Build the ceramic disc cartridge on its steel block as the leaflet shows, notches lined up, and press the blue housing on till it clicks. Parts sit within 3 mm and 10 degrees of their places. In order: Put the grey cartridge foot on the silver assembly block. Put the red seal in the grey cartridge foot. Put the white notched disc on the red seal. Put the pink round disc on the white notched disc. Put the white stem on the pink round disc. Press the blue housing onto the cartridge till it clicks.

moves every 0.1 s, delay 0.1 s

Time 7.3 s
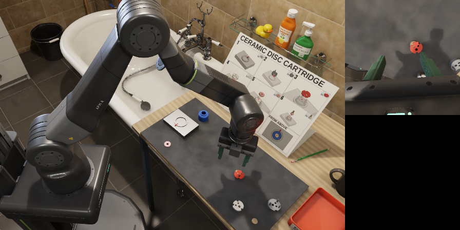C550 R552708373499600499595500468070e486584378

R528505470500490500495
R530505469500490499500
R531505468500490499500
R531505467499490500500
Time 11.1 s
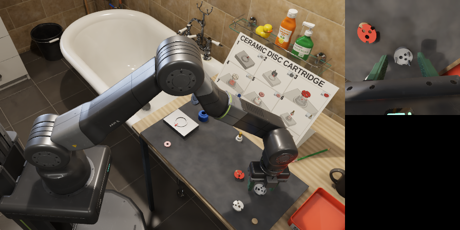C550 R574723357500600499600500500061e505604369

R499502500
R499500500
hold
hold
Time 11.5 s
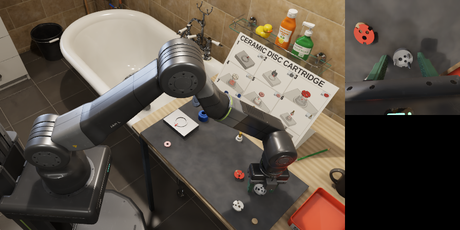C550 R574724357500600499600500500061e506605369

R499499500500500500495
hold
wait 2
R499499500500500500495
hold
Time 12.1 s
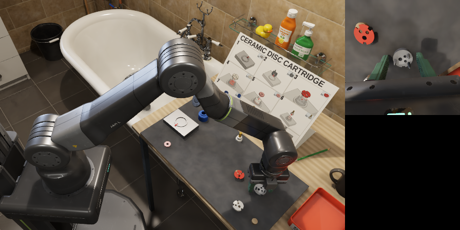C550 R574724357500600499600500500056e506605369

R499500500500500500495
hold
R499499500500500500495
hold
